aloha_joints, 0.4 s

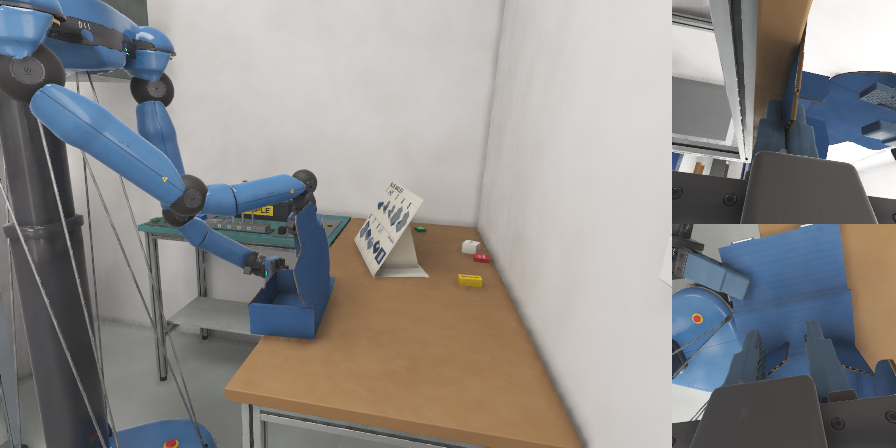R joints -41 41 57 8 -90 -44, 528 209 113, 2 19 -98, 100 -8 0, 36. L joints 39 2 54 97 -80 -35, 480 258 1, 78 -62 0, 0 1 100, 6. Torso joints 758. Base. Camera 706 -943 507, -8 96 -25, 100 9 3
[0.676, 0.032, 0.937, 1.699, -1.389, -0.605, 0.07, -0.710, 0.717, 0.996, 0.135, -1.574, -0.773, 0.38, 0.758, 0.000, 0.000, 0.000]

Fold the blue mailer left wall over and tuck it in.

[0.676, 0.032, 0.937, 1.698, -1.388, -0.604, 0.00, -0.707, 0.729, 0.900, 0.136, -1.491, -0.790, 0.38, 0.758, 0.000, 0.000, 0.000]
